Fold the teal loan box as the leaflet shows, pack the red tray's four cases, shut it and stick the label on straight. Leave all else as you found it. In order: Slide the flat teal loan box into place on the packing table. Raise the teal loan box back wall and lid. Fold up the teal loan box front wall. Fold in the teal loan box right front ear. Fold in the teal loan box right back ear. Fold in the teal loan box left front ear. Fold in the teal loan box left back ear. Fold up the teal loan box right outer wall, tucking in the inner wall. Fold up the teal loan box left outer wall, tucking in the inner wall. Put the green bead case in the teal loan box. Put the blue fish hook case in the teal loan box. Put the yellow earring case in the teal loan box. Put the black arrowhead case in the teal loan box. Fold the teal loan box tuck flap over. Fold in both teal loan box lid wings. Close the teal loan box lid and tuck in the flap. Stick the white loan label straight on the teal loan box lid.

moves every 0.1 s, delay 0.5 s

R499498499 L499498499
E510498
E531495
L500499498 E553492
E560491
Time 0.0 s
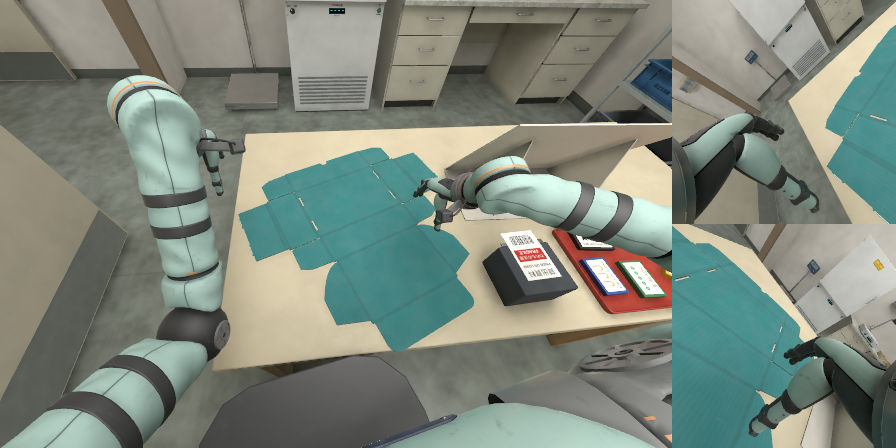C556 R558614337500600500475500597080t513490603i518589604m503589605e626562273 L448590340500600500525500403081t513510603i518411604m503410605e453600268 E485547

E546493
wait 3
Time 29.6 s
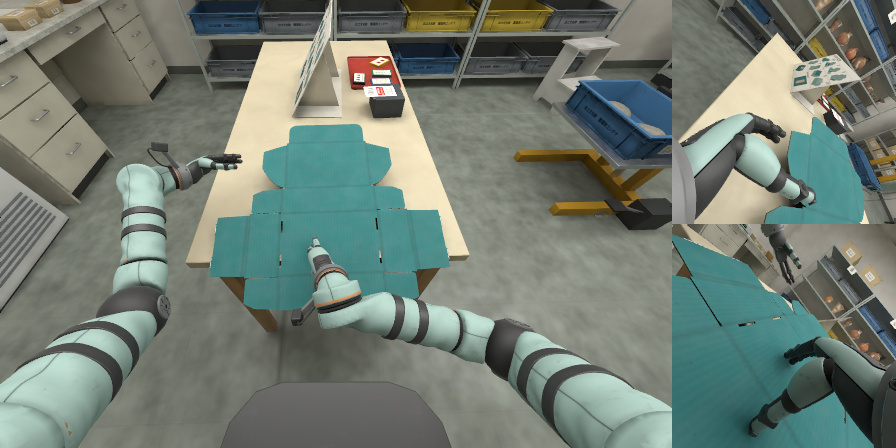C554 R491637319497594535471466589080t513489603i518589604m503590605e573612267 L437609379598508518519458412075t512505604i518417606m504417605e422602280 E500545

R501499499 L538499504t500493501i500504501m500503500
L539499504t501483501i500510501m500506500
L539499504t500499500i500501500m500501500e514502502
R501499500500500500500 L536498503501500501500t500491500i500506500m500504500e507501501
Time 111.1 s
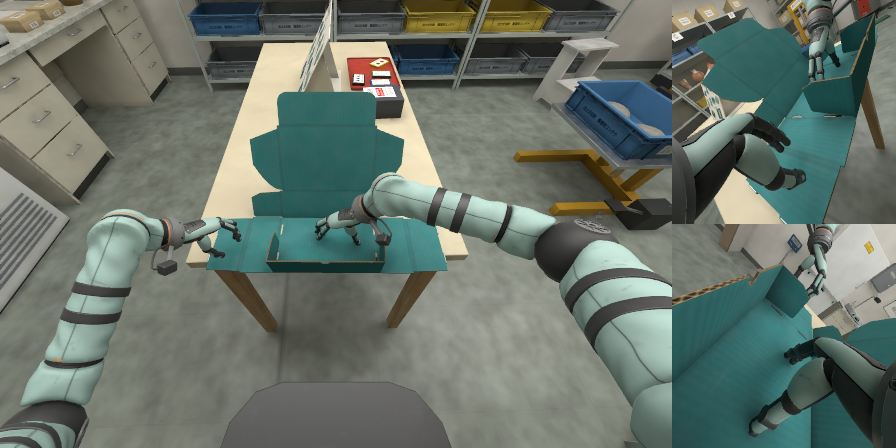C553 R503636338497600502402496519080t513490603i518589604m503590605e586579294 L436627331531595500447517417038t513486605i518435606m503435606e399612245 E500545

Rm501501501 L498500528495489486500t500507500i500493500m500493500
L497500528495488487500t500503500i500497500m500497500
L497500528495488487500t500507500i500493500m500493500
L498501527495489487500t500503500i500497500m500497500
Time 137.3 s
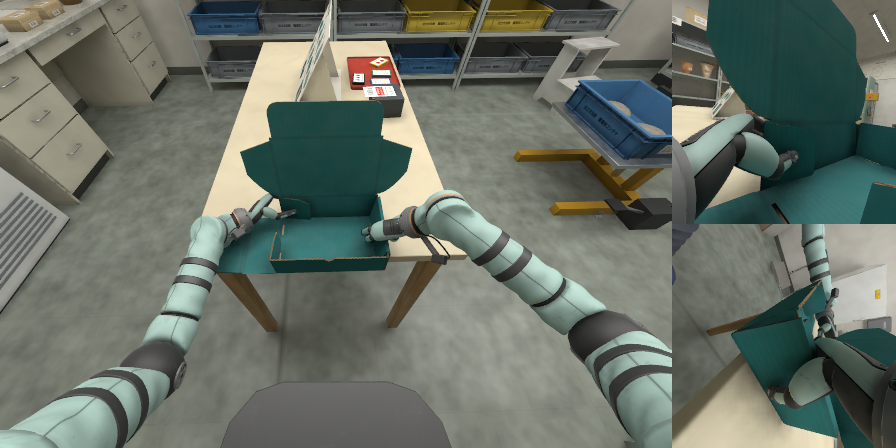C554 R527631335500591542400500499017t514524604i517554604m503553604e599600268 L474630356590543504485540410000t518463601i517448605m502456602e427617262 E500545

L502506495
Rt497509497
Rt497510497i499500500 Lt500474483i499526487m502506497
Rt497510497
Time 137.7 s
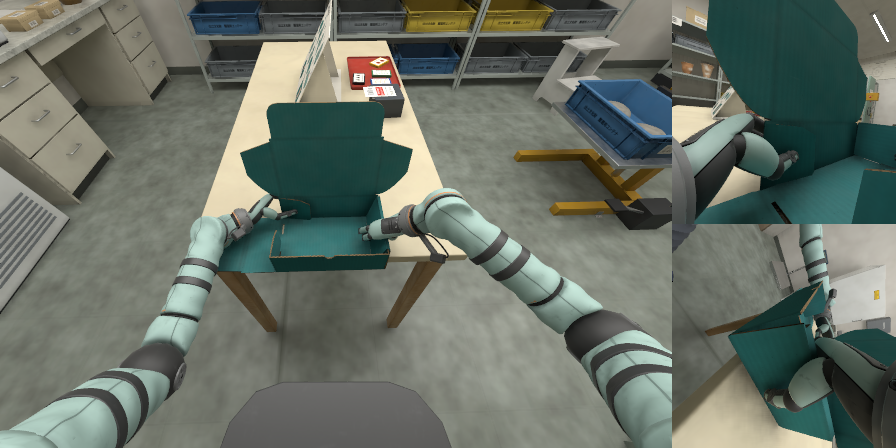C554 R526630335499591542400500499024t514520604i518557604m503557604e599600268 L474630355590543504485540410000t518463601i517448605m502455602e427617261 E500545

Rt497511497 L502505497
R499498500t499503500i501504502m500502501
R501499500500499500500t501514497i501494500m500497500 Lt497476485m500508497
R504499500t503528490i500483495m500491497
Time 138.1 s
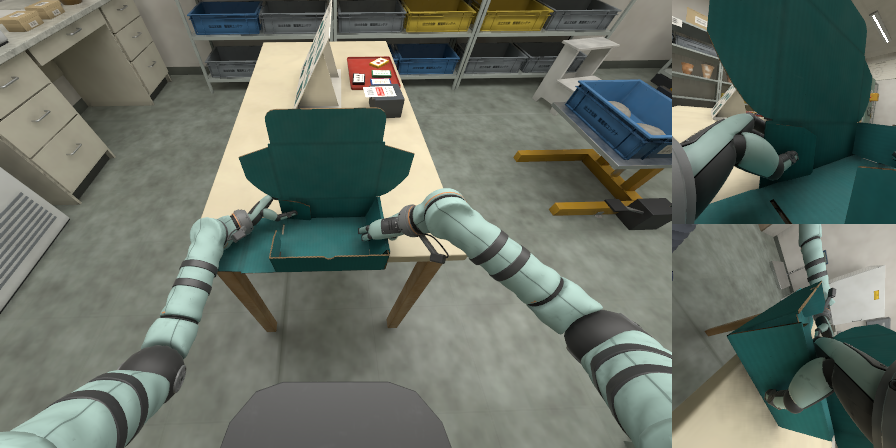C554 R526631335499591542400500499024t513521604i517559604m503557604e599600268 L474630355590543504485540410000t518463601i517448605m502454602e427617261 E500545

R505500500t505537482i499476491m501486495
R504499500t503532483i499482493m500491496 L502504497
Rt502529484i500487495m500493498
Ri501485494m500493498
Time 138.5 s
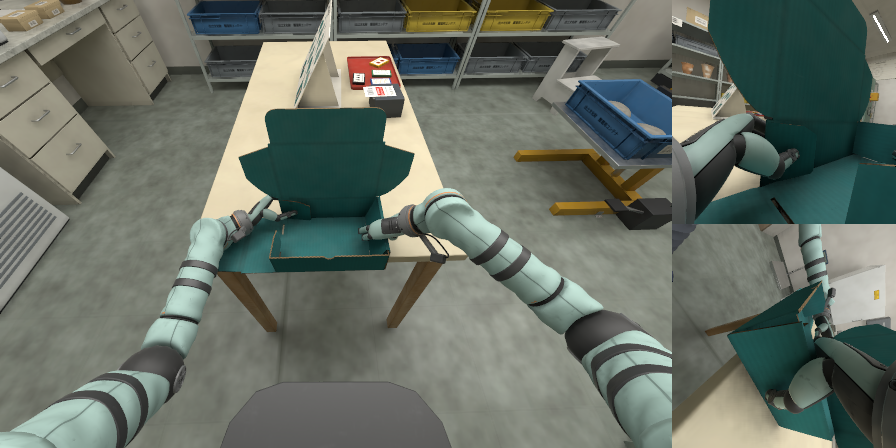C554 R527631335499591542400500499024t513522604i517560605m503558605e599600268 L474630355590543504485540410000t520462601i518448605m503454602e427617261 E500545

Rt502529484m501491498
R499499500t502530482i500483492m501490496
hold
Rm500489495
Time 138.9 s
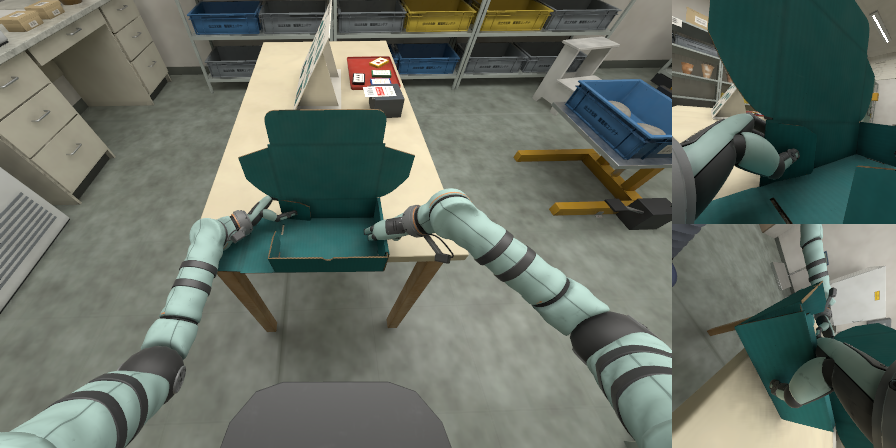C554 R529631335499591542400500499003t514533602i516549602m503549602e601600267 L474630355590543504485540410000t520462601i518448605m502454602e427617260 E500545

hold
hold
R499501500 Lt496476485m502508496
R499504500
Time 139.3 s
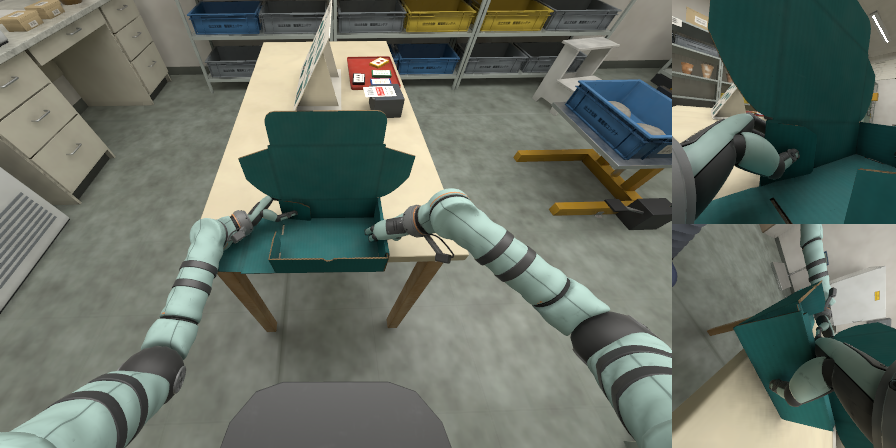C554 R529631336499591542400500498003t515533602i519548603m505549603e601600267 L474630355590543504485540410000t520462601i518448605m502454603e427617261 E500545

R499505500
R499507500i498484493
hold
Rt504531481i499483492m499491496
Lm499510495
hold
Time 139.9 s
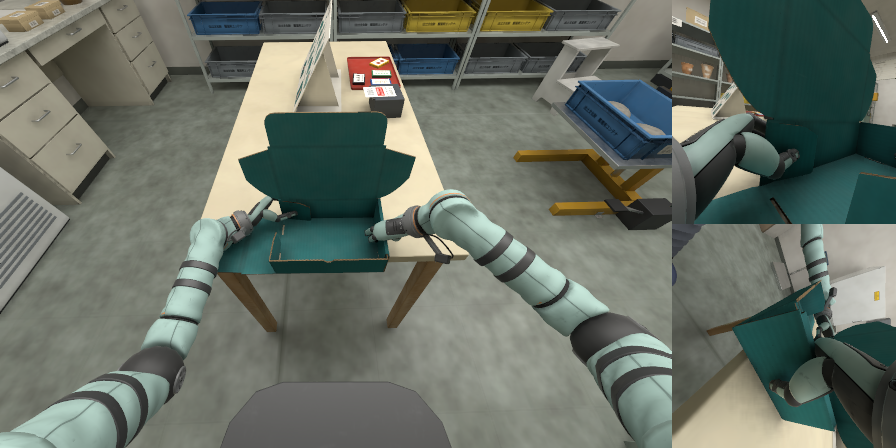C554 R529632336499591542400500498003t515533602i519548603m505548603e600600267 L474630355590543504485540410000t520462601i518448605m504453603e427617261 E500545

R499506502t504529484i502485493m501492497
R499507502t503524488i502488495m501494498
R499508502t502520491i502491497m501495499
R499509502t502518492i502492497m500496499
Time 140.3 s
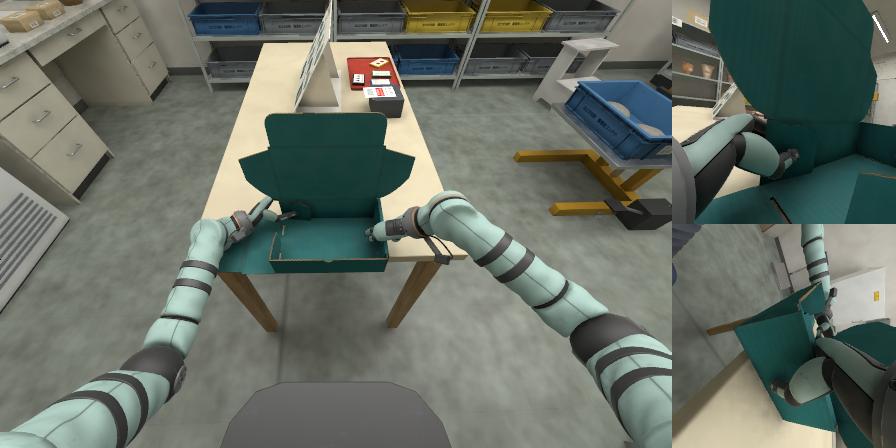C553 R529632336499591542400500498002t514533602i515548603m503548603e600600267 L474630355590543504485540410000t520462601i518448605m505453603e427617261 E500545

R499510501t502516494i501494498m500497499
R499510501t501515494i500495498
Rt501514495 Lt495477486m502509495
Rt502514495i500496499m500498500
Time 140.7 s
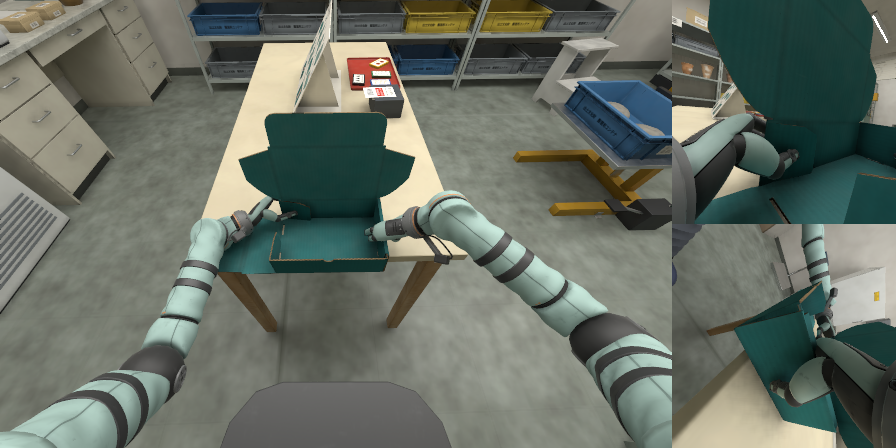C553 R529632336499591542400500498003t513532603i516548603m504548603e600600268 L474630355590543504485540410000t520462601i518448605m502454602e427617262 E500545

Rt502513495
Ri500497499
R500508501t502513496
R500508501501499500500
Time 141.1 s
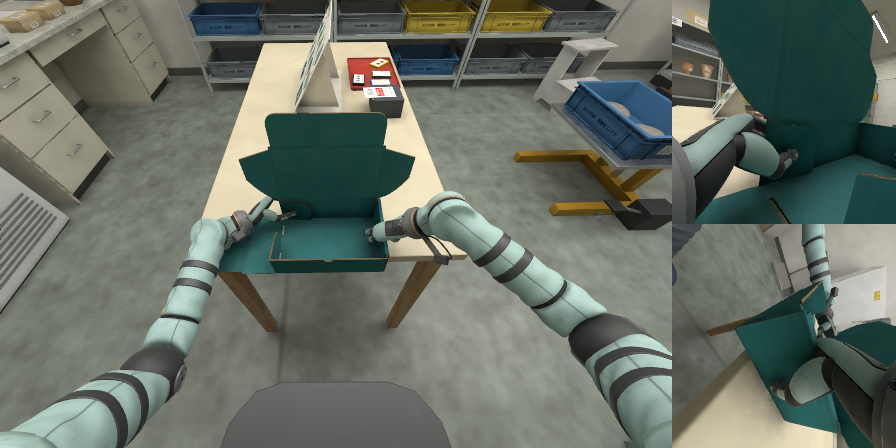C553 R528633336499591542400500499004t513531603i517548603m503548603e600601268 L474630355590543504485540410000t520462601i518448605m502454602e427617262 E500545

hold
Rt502512496
hold
Rt501510497i500499500m500499500
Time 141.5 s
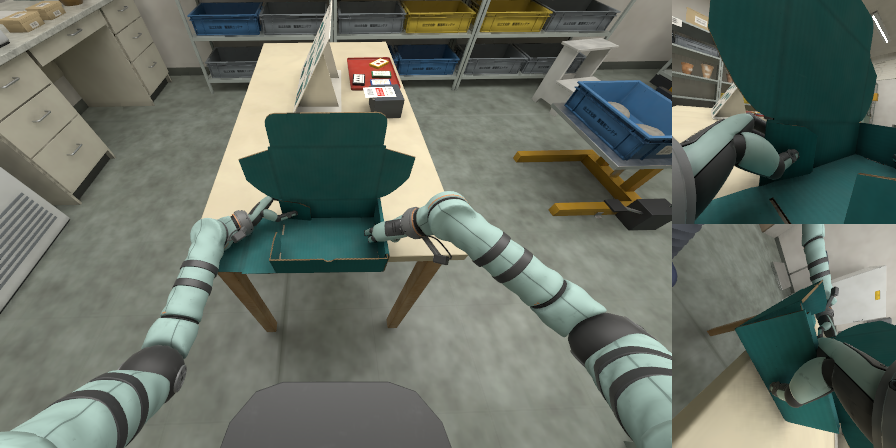C553 R528633336499591542400500499004t513531603i517548603m503549604e600600268 L474630355590543504485540410000t520462601i518448605m503454602e427617262 E500545

R499508501t501507498i501500501m501500500
R499509501t501506498i501501501m500501500
R499509501t501505498i500502500
R499509501t501504499i500502500
